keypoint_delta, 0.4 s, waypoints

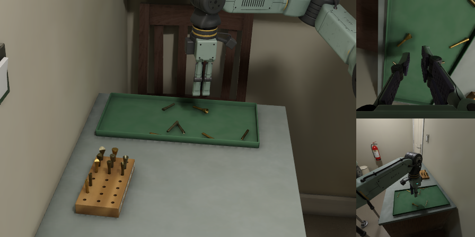R 85 693 1429, -2 100 1, 16 2 -99, 22. Base. Camera 790, 2 49 87, 100 -4 0

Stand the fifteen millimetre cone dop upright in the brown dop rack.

R511515523518500499480499502 B500500500
